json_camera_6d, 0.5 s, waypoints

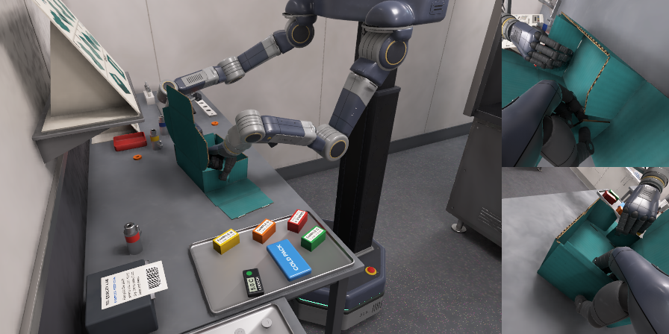R -191 -54 1203, 11 90 41, 62 26 -74, 16, tips 15 37 121, 20 68 126, 4 67 125, -13 66 121, -28 63 109. L -98 35 1022, -29 90 34, 44 43 -79, 0, tips 15 -36 106, 20 -50 106, 7 -46 62, -10 -43 56, -22 -42 51. Base. Camera 570, -4 -87 -50
{"right": {"position": [-0.191, -0.054, 1.203], "rotation": [0.780, -0.338, 0.527, 0.616, 0.262, -0.743], "gripper": 0.016, "thumb": [0.015, 0.037, 0.121], "index": [0.020, 0.068, 0.126], "middle": [0.004, 0.067, 0.125], "ring": [-0.013, 0.066, 0.121], "little": [-0.028, 0.063, 0.109]}, "left": {"position": [-0.098, 0.035, 1.022], "rotation": [0.852, 0.077, 0.518, 0.439, 0.434, -0.787], "gripper": 0.000, "thumb": [0.015, -0.036, 0.106], "index": [0.020, -0.050, 0.106], "middle": [0.007, -0.046, 0.062], "ring": [-0.010, -0.043, 0.056], "little": [-0.022, -0.042, 0.051]}, "base": [0.000, 0.000, 0.000]}

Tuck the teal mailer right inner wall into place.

{"right": {"position": [-0.192, -0.053, 1.203], "rotation": [0.781, -0.337, 0.526, 0.615, 0.262, -0.744], "gripper": 0.000, "thumb": [0.018, 0.061, 0.111], "index": [0.020, 0.046, 0.119], "middle": [0.004, 0.056, 0.121], "ring": [-0.013, 0.064, 0.120], "little": [-0.027, 0.061, 0.109]}, "left": {"position": [-0.094, 0.045, 1.030], "rotation": [0.859, 0.065, 0.508, 0.435, 0.432, -0.790], "gripper": 0.000, "thumb": [0.020, -0.055, 0.095], "index": [0.022, -0.036, 0.096], "middle": [0.006, -0.045, 0.063], "ring": [-0.011, -0.042, 0.056], "little": [-0.021, -0.041, 0.051]}, "base": [0.000, 0.000, 0.000]}
